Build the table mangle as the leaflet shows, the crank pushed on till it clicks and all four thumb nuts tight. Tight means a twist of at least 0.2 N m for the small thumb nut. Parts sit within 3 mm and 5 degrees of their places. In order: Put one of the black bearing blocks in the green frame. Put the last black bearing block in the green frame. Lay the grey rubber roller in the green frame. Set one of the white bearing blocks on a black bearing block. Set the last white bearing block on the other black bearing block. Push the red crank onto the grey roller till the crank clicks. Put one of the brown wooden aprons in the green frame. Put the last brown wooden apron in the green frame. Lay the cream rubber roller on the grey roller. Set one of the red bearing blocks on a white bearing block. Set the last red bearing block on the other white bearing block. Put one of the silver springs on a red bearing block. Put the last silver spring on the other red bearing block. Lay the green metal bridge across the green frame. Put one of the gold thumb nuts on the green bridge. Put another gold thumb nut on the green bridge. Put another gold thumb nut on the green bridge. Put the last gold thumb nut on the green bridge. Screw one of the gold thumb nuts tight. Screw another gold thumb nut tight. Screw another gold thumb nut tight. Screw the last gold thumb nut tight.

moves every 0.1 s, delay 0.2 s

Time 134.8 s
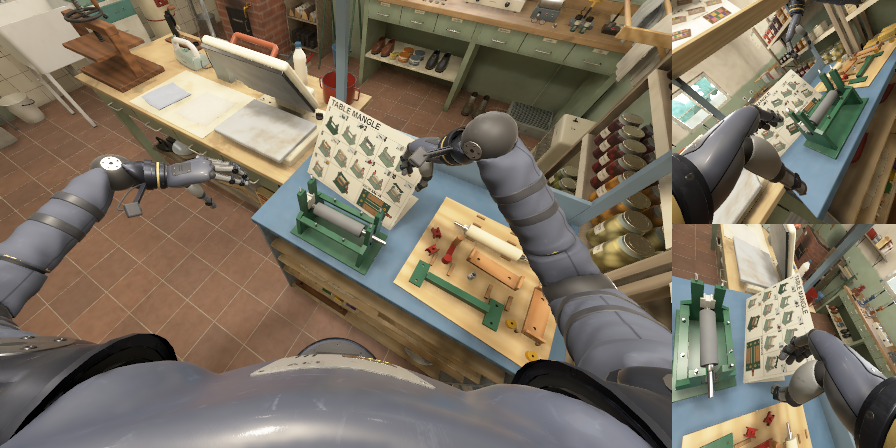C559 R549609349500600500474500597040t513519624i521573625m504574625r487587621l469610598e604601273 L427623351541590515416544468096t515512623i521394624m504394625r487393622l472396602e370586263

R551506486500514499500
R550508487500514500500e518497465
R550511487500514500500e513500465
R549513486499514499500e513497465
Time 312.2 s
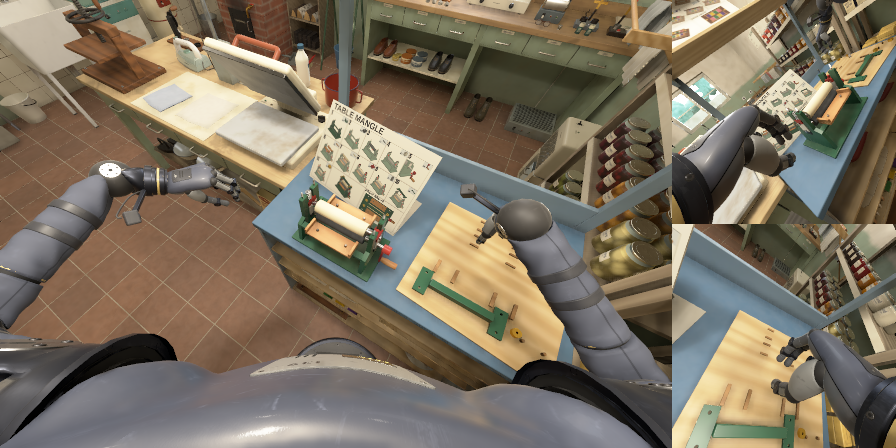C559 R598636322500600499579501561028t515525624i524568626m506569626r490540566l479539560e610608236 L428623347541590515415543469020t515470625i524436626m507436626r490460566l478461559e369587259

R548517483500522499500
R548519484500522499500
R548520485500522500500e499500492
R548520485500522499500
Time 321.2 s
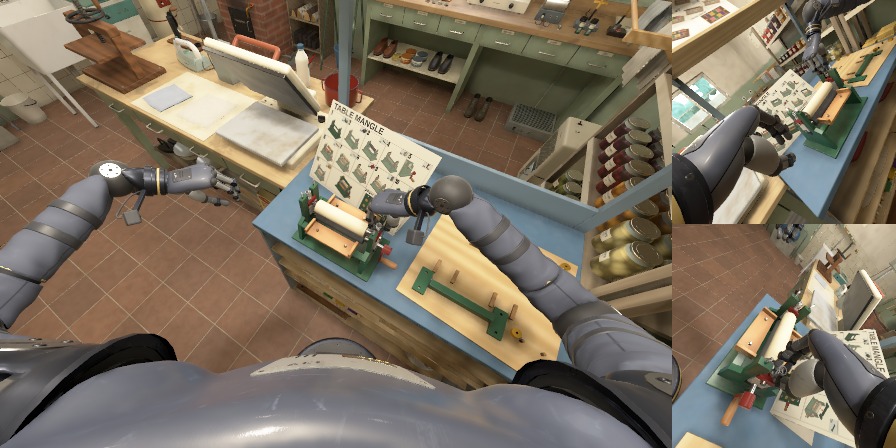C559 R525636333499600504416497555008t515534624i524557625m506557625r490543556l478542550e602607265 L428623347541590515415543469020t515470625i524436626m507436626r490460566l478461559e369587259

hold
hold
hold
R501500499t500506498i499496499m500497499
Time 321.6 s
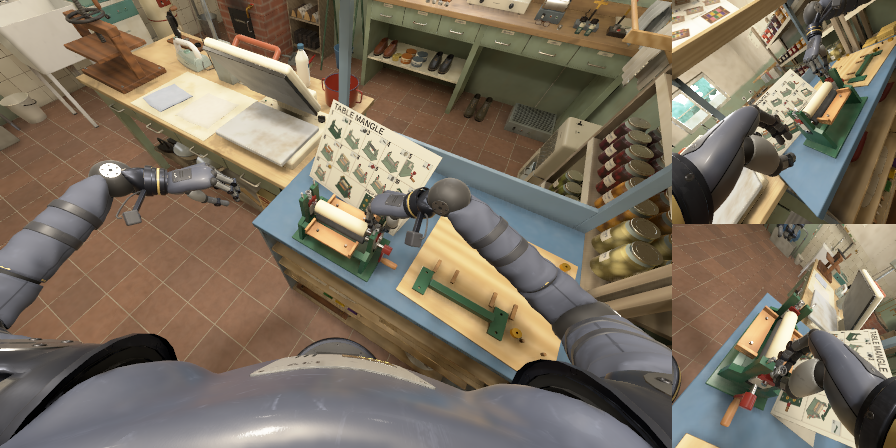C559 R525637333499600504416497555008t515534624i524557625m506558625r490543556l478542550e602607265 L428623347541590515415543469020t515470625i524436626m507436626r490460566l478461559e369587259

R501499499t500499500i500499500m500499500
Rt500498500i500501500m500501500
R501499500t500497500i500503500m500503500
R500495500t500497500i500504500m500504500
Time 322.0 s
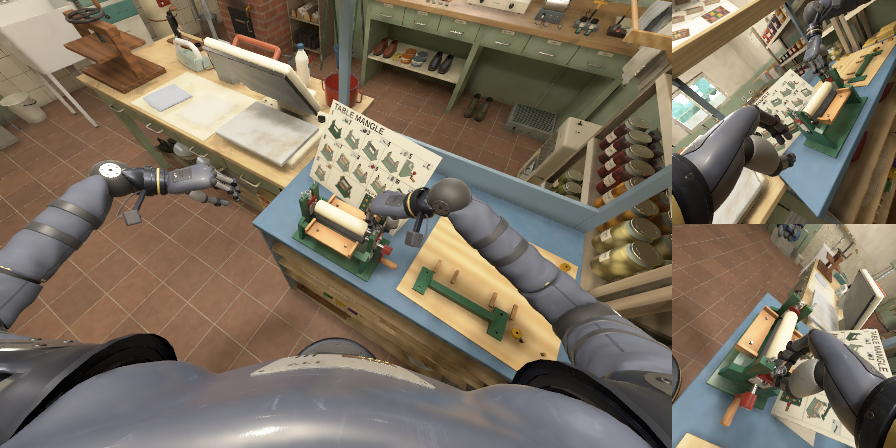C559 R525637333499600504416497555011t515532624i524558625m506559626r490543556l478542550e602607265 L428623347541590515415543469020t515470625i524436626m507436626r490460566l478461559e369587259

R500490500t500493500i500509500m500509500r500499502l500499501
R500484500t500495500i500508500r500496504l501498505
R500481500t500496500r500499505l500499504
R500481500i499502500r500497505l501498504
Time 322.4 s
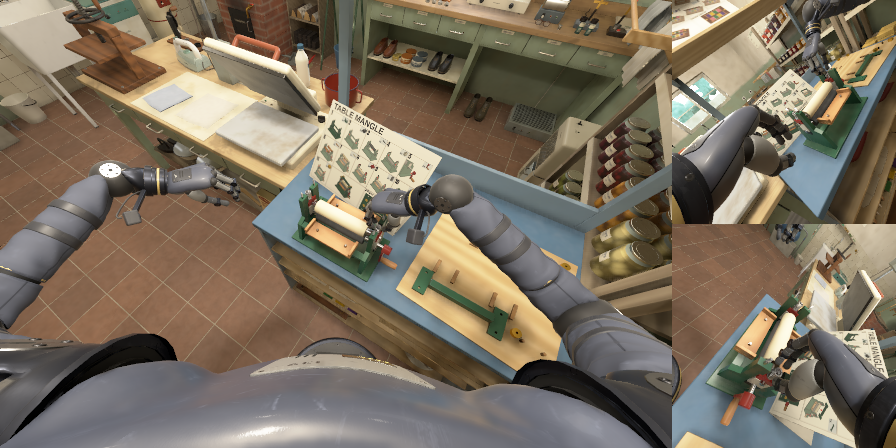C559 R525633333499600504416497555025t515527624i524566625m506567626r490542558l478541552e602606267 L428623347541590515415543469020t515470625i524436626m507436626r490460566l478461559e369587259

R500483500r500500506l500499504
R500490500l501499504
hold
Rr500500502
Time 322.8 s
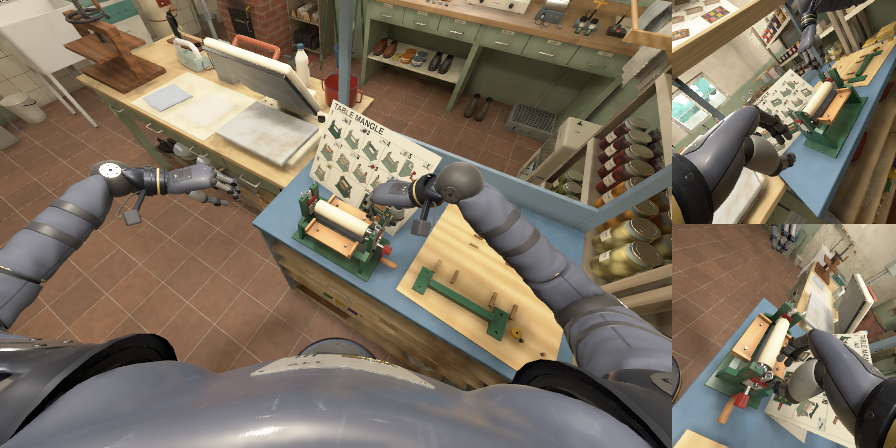C559 R525626333499600504416497555028t515525624i524568625m506569626r490540564l479539558e603604269 L428623347541590515415543469020t515470625i524436626m507436626r490460566l478461559e369587259

Rl500500501
Ri500501500
Rt500496501i500506501m500502500r500500501
Rt500485502i500517502m500511501r500498512l501499504
Rt500472501i499529501m499525502r498508537l501501526
Rt501469499i498529498m498532500r497539553l497524546
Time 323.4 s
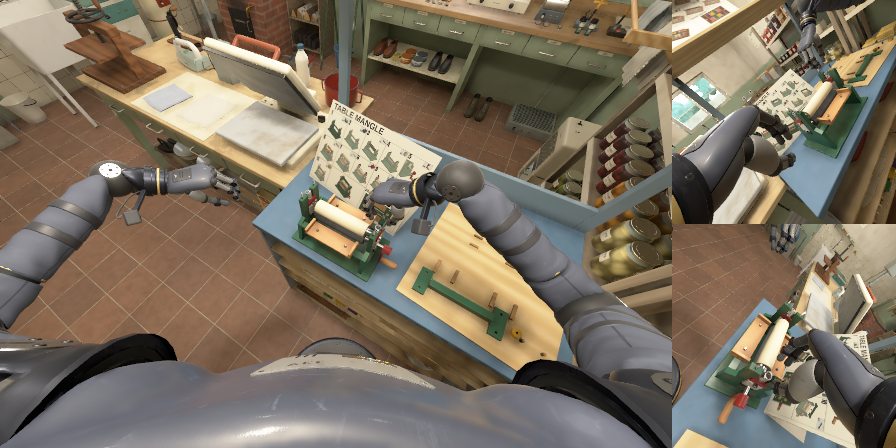C559 R525626333499600504416497555037t515521625i524575627m506572626r490539569l479539560e603604269 L428623347541590515415543469020t515470625i524436626m507436626r490460566l478461559e369587259

Rt501476497m498526499r495565542l492558540
Ri498509497m499515498r499551520l492560519
Rr501528501l495543497
Rr501513498l500516495
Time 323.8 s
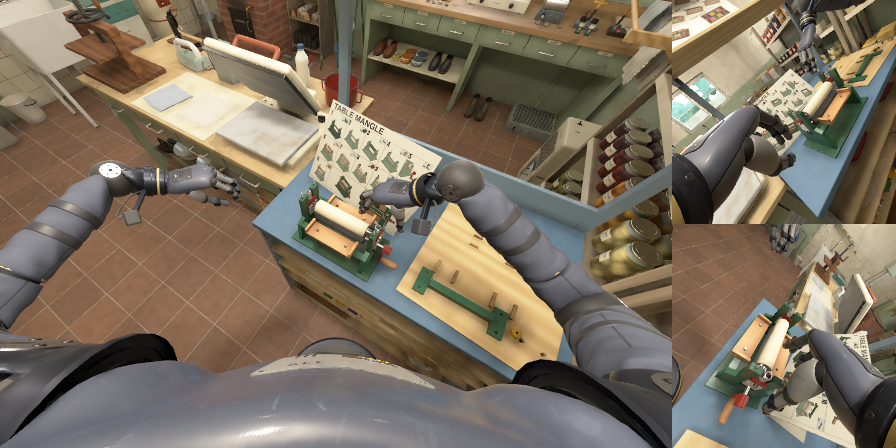C559 R525626333499600504416497555096t515490624i521600626m504604626r486594624l473587609e603604269 L428623347541590515415543469020t515470625i524436626m507436626r490460566l478461559e369587259

R501500499t500504501i500498500m500496500r500501498l501490503
R508500497502505500500t500511501i500490500m500488499r500490499l501489505
R517500495504511501500t500514501m500489500r500489500l500496502
R527501492506517502500t500513500i500494499m500489500r500488500l500497501
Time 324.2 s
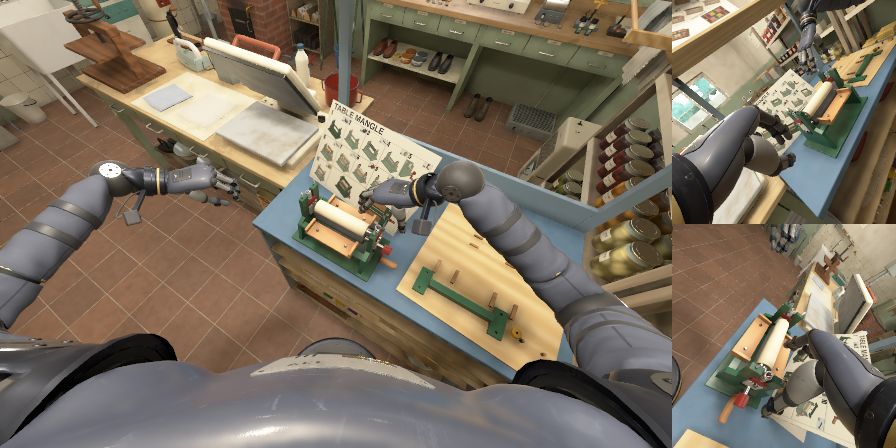C559 R527626332499600505418496557092t515493624i521598627m504601626r487599622l472592608e604604267 L428623346541590515415543469020t515470625i524436626m507436626r490460566l478461559e369587259

R534502489508522503500t499511500i500492499m500488500r500488500l500492501
R538503487509525502500t499512500i500489500m500488500r500488500
R540506487508526502500t500512500i500489500m500488500r500490500l500493501e513499448
R541510487506527503500t500501500i501500500m499500500r500498500l500498500e507500447
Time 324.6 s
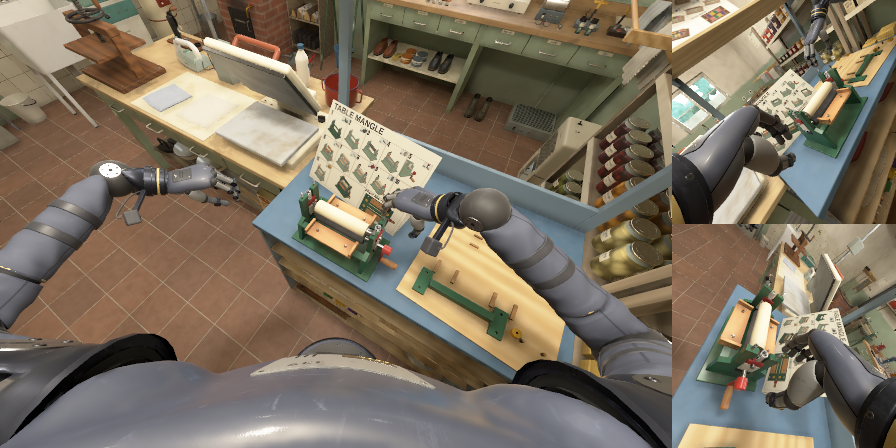C559 R541627328499599516440486579063t515508624i521586625m504586625r487583622l472585609e613603249 L428623347541590515415543469020t515470625i524436626m507436626r490460566l478461559e369587259

R542514486504527502500t501504500i500498500m500499500r500498500l500496500
R543517485502527502500t500501500i500496500m500496500r500498500
R543521484500527502500t500504500i500495500m500495500l500497500
R540525481498526503500t500503500i500495500m500495500
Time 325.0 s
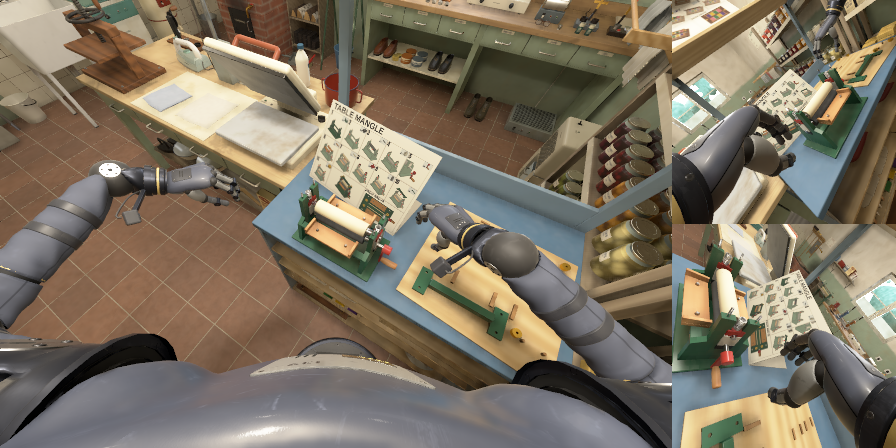C559 R559632322503597523477479595052t515514625i521581626m504582625r487579622l472580609e614602226 L428623347541590515415543469020t515470625i524436626m507436626r490460566l478461559e369587259

R537528478497525503500t500505500i500498500m500499500
R533531475495524503500t500501500i500498500m500498500
R529533472493524503500
R527533470492523503500
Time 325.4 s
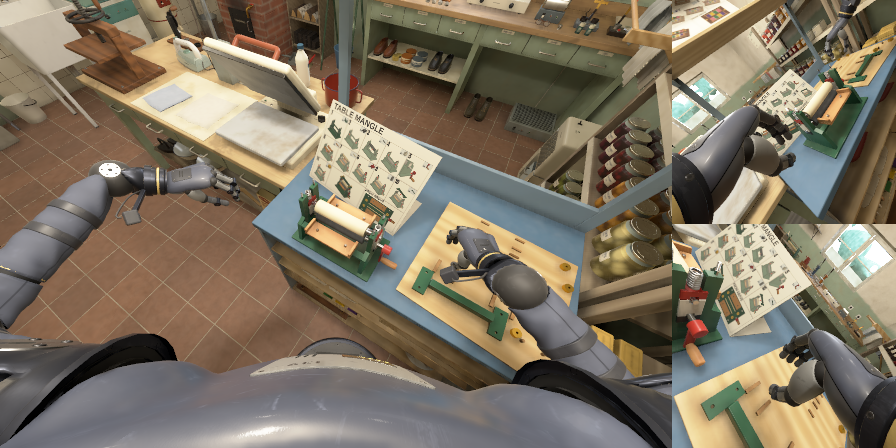C559 R576644312505598517515482597044t515518625i521577626m504578625r487577622l472579609e607604208 L428623347541590515415543469020t515470625i524436626m507436626r490460566l478461559e369587259

R525534470492521504500
R523535471492520504500
R521534473493518503500
R513529483496511502500
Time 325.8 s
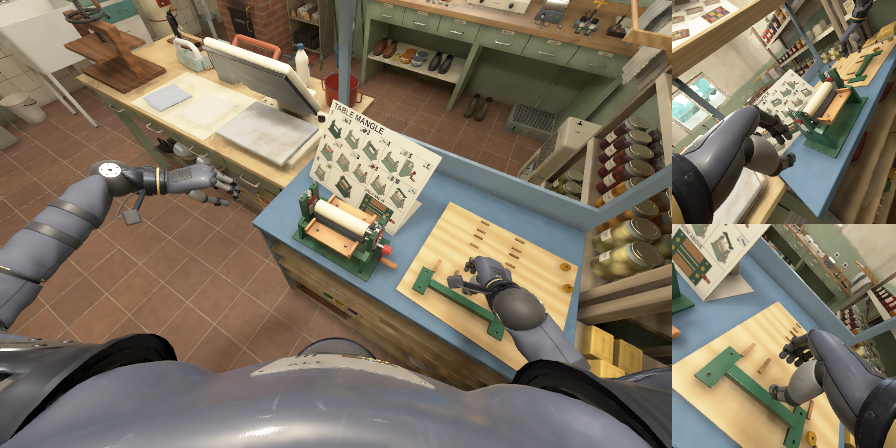C559 R587658299502600504547495588044t515517625i521576626m504576625r487577622l472579609e597607197 L428623347541590515415543469020t515470625i524436626m507436626r490460566l478461559e369587259

R505522493498505501500
R501512499
hold
hold
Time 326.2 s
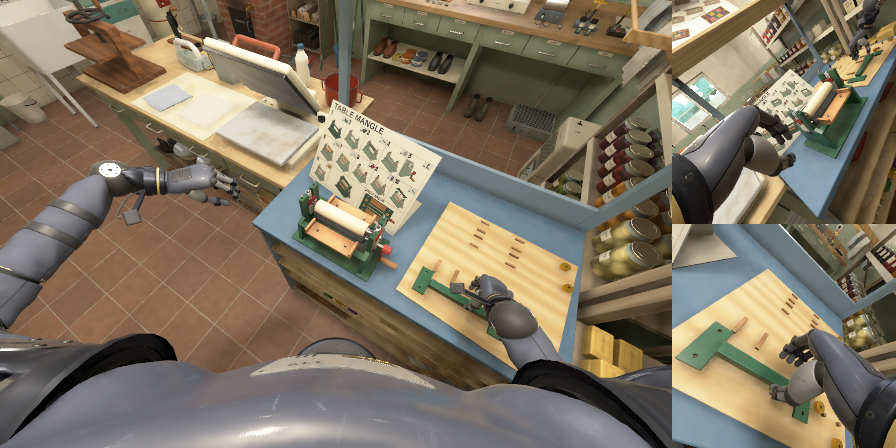C559 R590668294500600500556500583044t515517625i521576626m504576625r487577622l472579609e592608194 L428623347541590515415543469020t515470625i524436626m507436626r490460566l478461559e369586259

hold
R499507499
R499515499
R499520500e496504503
R500521500
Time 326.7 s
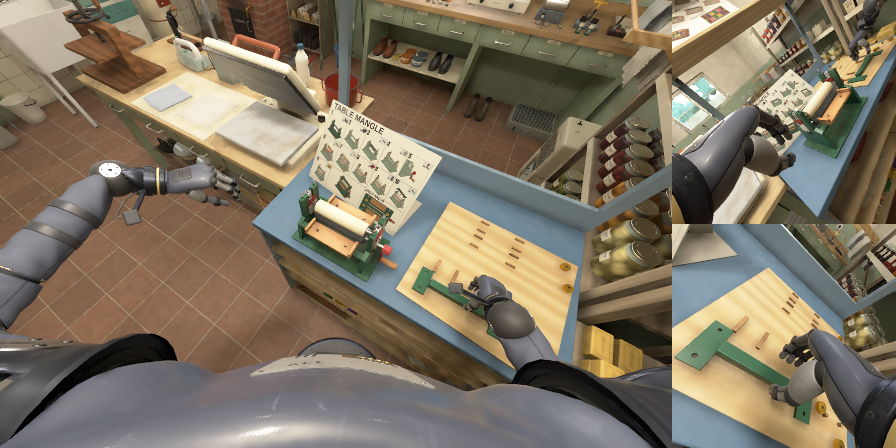C559 R590670294500600500556500583044t515517625i521576626m504576625r487577622l472579609e591609194 L428623347541590515415543469020t515470625i524436626m507436626r490460566l478461559e369586259

R501517500
R500512500
hold
hold
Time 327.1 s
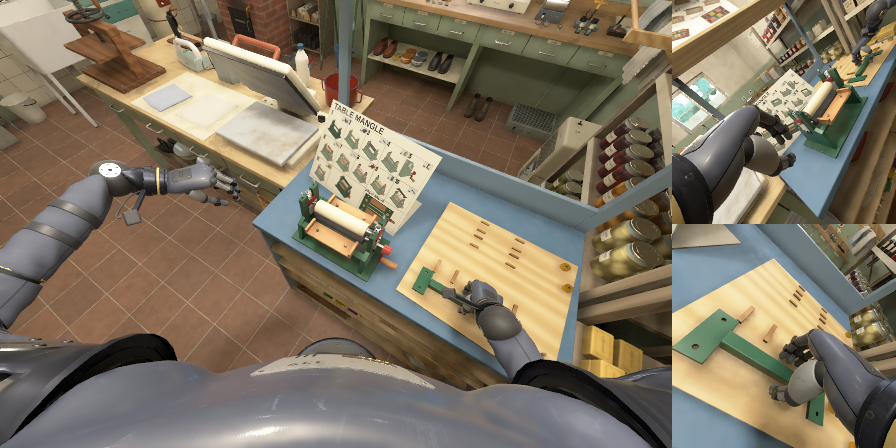C559 R590679294500600500556500583044t515517625i521576626m504576625r487577622l472579609e589611195 L428623347541590515415543469020t515470625i524436626m507436626r490460566l478461559e369587259

R500500500
hold
Rt500504500i500495500m500495500r500495500l500496500
Rt500505500i500494500l500495500
Rt500505500i500494500m500495500r500495500l500495500
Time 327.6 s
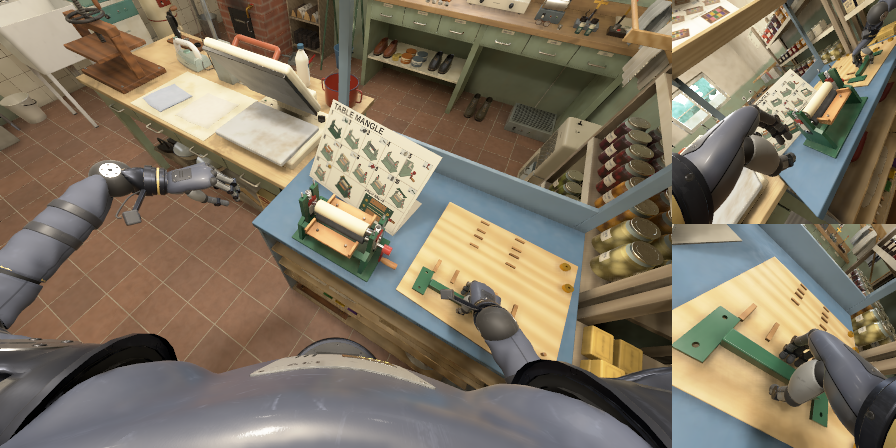C559 R590679294500600500556500583043t515517625i521575626m504576625r487576622l472578609e589611195 L428623347541590515415543469020t515470625i524436626m507436626r490460566l478461559e369587259

Rt500505500i500494500m500495500r500495500l501495500
Rt500504500i500494500m500495500r500495500l501495500
Rt500505500i500494500m500495500r500494500l500495500
Rt500505500i500494500m500495500r500494500l500495500
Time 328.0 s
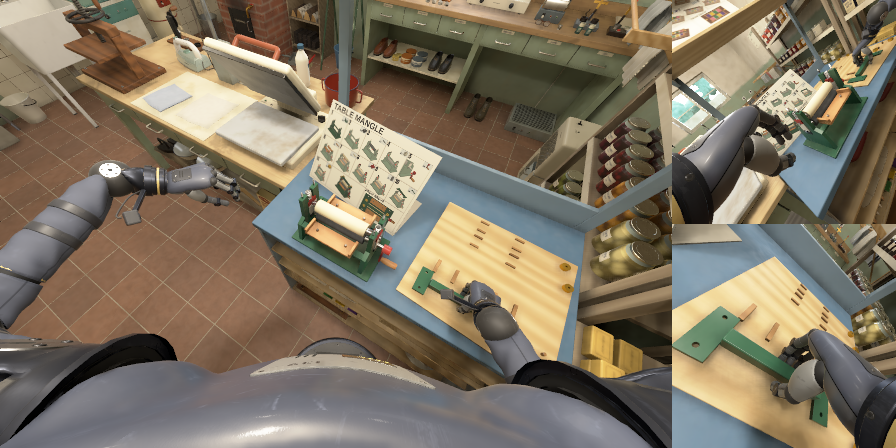C559 R590679294500600500556500583029t515524625i521567626m504569626r487569622l473572609e589611195 L428623347541590515415543469020t515470625i524436626m507436626r490460566l478461559e369587259

Rt500505500i500499500m500495500r500494500l500495500
R500500499t500505500m500494500r500494500l500495500
Rt500502499i500496499m500499499r500499500l500493500
Rt501515496i500489497m500496498r501497499l500494500
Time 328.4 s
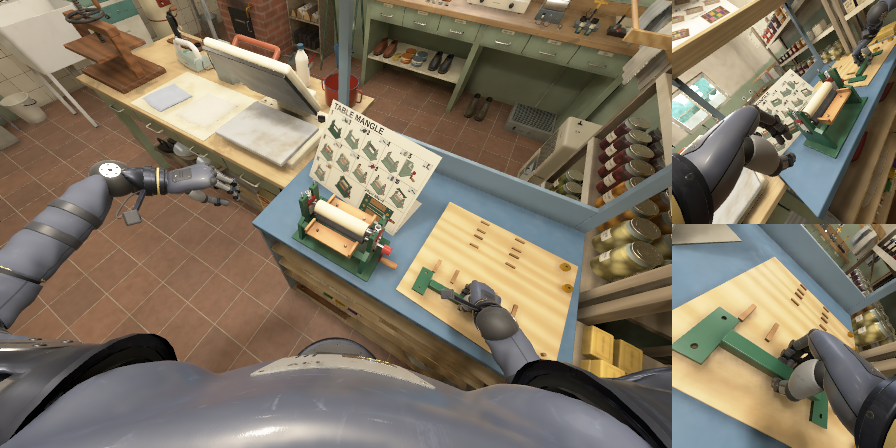C559 R590679294500600500556500583022t515528625i521565626m504564626r487564622l472565609e589611195 L428623347541590515415543469020t515470625i524436626m507436626r490460566l478461559e369587259

Rt502528489i499483494m500493496r501495498
R500499500t504536484i499480493m501490496r501494498
R500495500l501497499
R500489500t504535484i499480492
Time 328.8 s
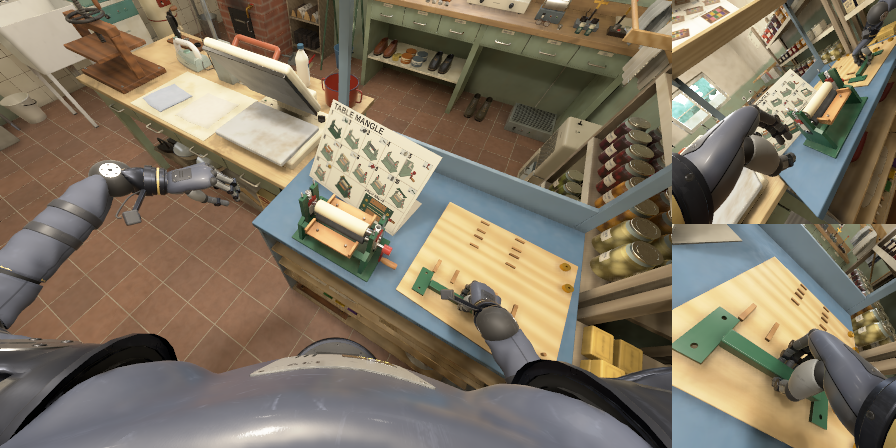C559 R590679294500600500556500583018t515529624i521562625m504563625r488563622l472561610e589611195 L428623347541590515415543469020t515470625i524436626m507436626r490460566l478461559e369587259

R500480501i499478492m500490496
R500474501l500499500
R500474500t502534484r500495498
R500479500
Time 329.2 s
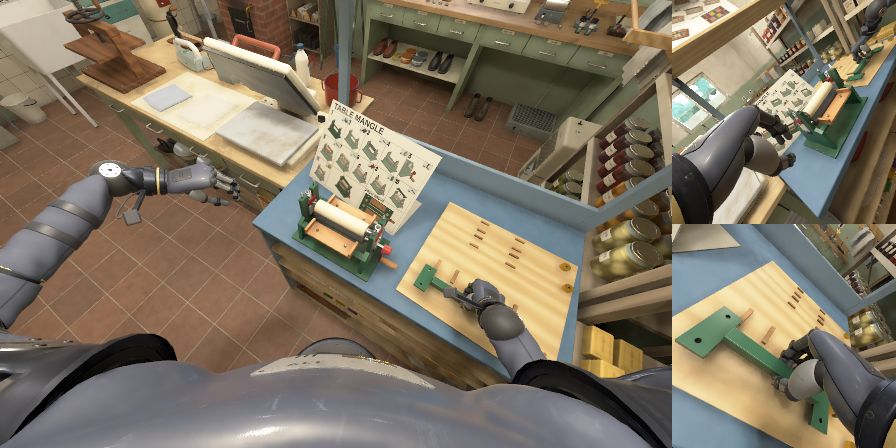C559 R590672294500600500556500583018t518531624i521564626m504563625r488561622l473559609e591609194 L428623347541590515415543469020t515470625i524436626m507436626r490460566l478461559e369587259

R499488500
hold
Rt500533485i499477490l500499500
hold
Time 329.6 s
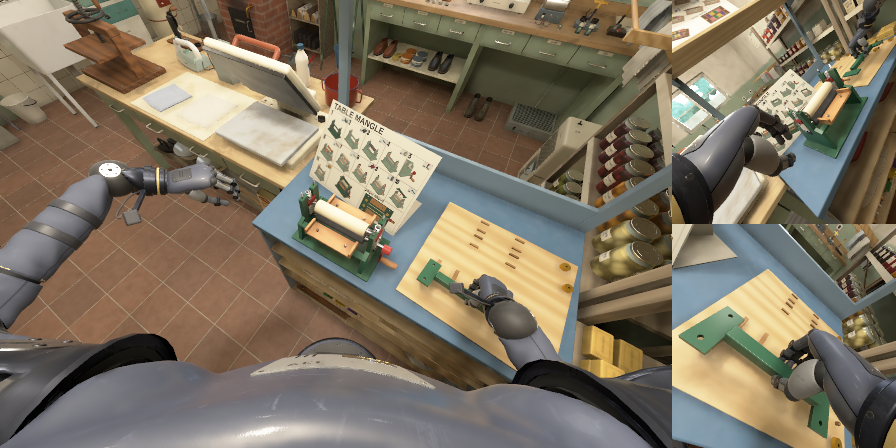C559 R590667293500600500556500583017t518531624i521564626m504563625r487561621l473559609e592608194 L428623347541590515415543469020t515470625i524436626m507436626r490460566l478461559e369587259

Rt502533485
Rt501534485i498486495
R500498500t500534485
hold
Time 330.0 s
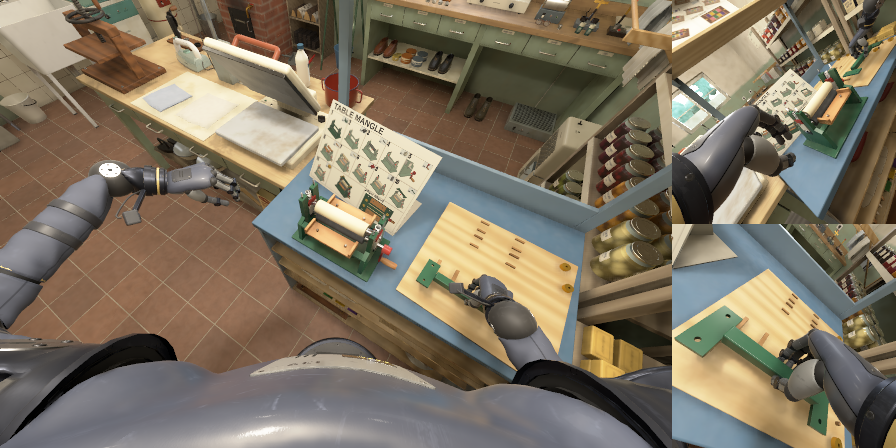C559 R590667293500600500556500583018t518530624i523563626m504562625r487561621l473559609e592608194 L428623347541590515415543469020t515470625i524436626m507436626r490460566l478461559e369587259

Rt499533485i498484495
hold
hold
R500499500
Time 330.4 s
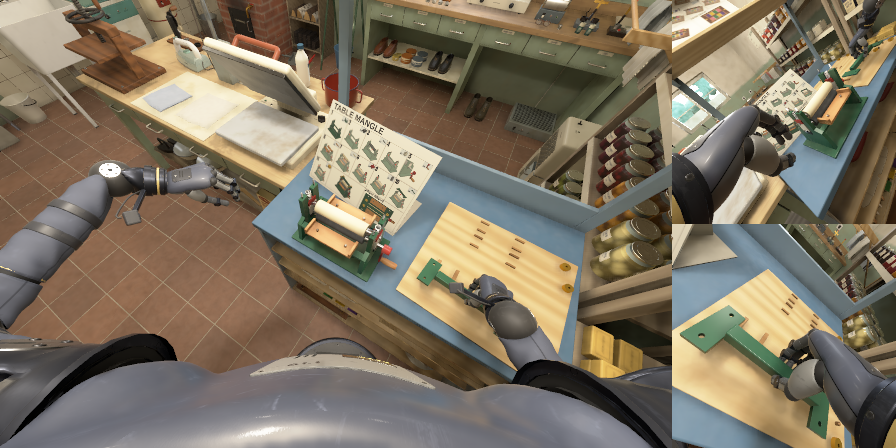C559 R590667294500600500556500583017t518531624i521565626m504563625r487561621l473558609e592608194 L428623347541590515415543469020t515470625i524436626m507436626r490460566l478461559e369587259

hold
hold
R494486512502494499500e511498509
R487473524504487497500e520497518
R484466531505483496500
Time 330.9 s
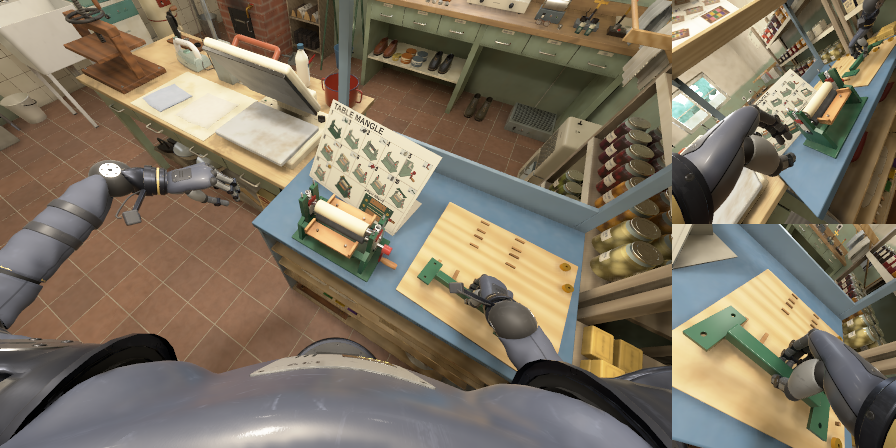C559 R590666294500600500555500583017t518531624i520565626m504563625r487561621l473558609e594608196 L428623347541590515415543469020t515470625i524436626m507436626r490460566l478461559e369587259

R483465534506482497500
R482463535506481497500
R482463534506481496500
R483463534506481496500
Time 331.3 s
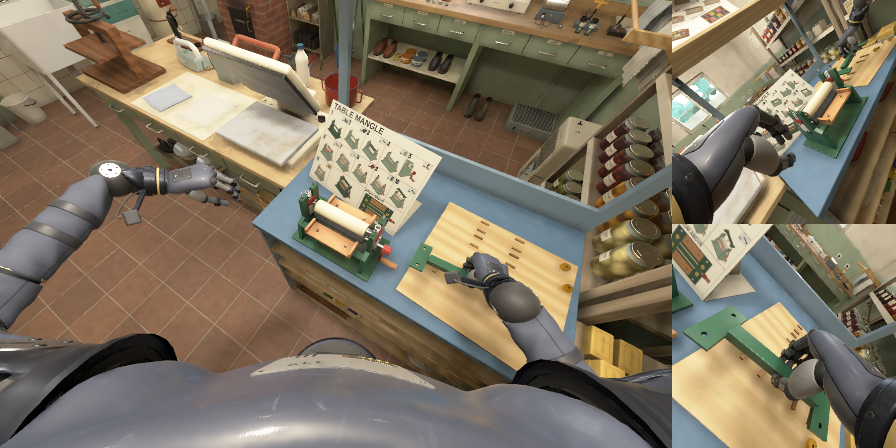C559 R584654307504600508535491593017t518532624i520565626m504563625r487561621l473558609e601607204 L428623347541590515415543469020t515470625i524436626m507436626r490460566l478461559e369587259

R482463534506481497500
R482463534506481497500
R483463535506481497500
R484463535507482497500
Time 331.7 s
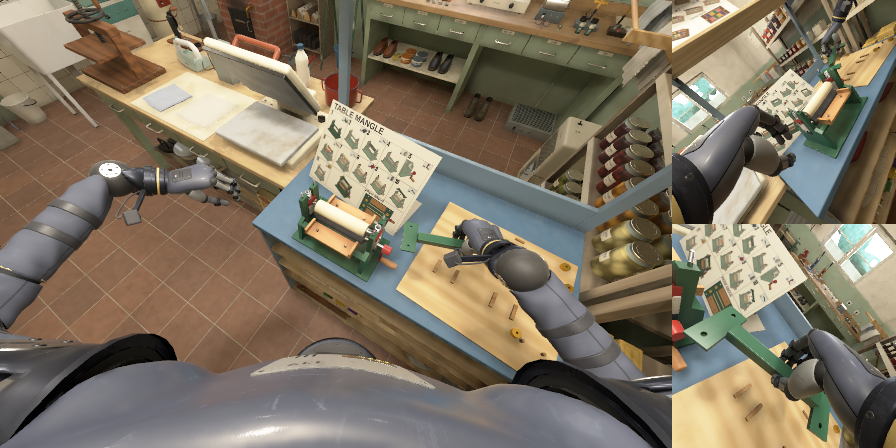C559 R576638323507598518506481598017t518532624i520565626m504563625r487561621l473558609e611605220 L428623347541590515415543469020t515470625i524436626m507436626r490460566l478461559e369587259

R483463534507481497500
R480463532506479497500
R478463529506478496500
R473465521505476495500
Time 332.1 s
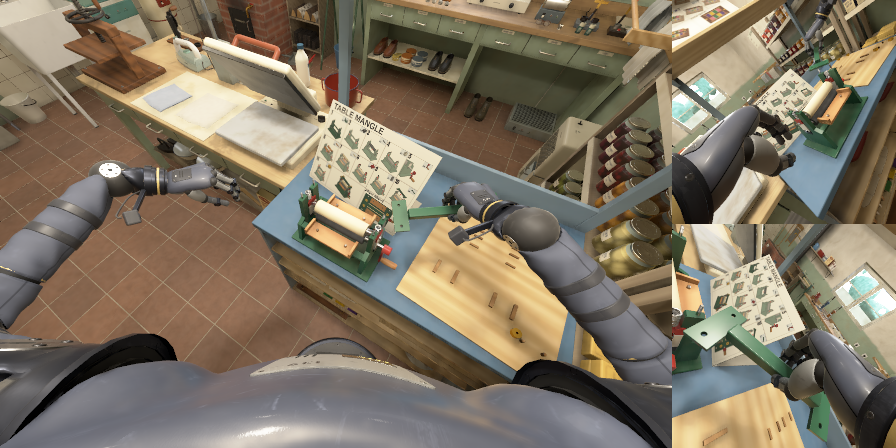C559 R567620340505595530472473592017t518532624i520565626m504563625r487561621l473558609e618598242 L428623346541590515415543469020t515470625i524436626m507436626r490460566l478461559e369586259

R469468512504473495500
R466472501503472494500
R464476493502472494500
R462480487501472494500
